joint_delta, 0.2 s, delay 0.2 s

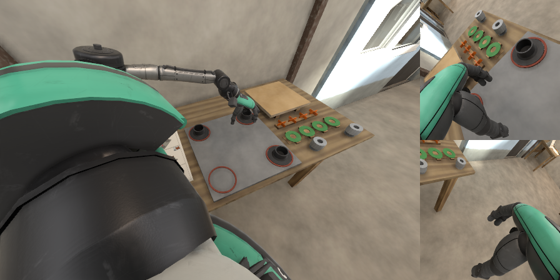R joints -24 120 26 111 94 -43 31, 512 -290 324, 0 0 -100, 98 18 0, 84, tips 15 -3 125, 24 96 126, 6 97 125, -10 40 66, -21 40 59. L joints 79 85 -92 107 90 -37 -10, 465 352 156, 0 0 -100, -88 48 0, 84, tips 15 3 125, 23 -96 126, 6 -96 126, -10 -40 66, -21 -40 59. Torso joints 315. Base. Head 52 48. Camera 73 62 589, 37 53 -77, 79 -61 -5

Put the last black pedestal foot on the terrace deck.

R505499501501502496498500t500500500i500500500m500500500r500500499l500500500 L493625518532499498548501t500500500i500500500m500500500r500500500l500500500 T497 E499500
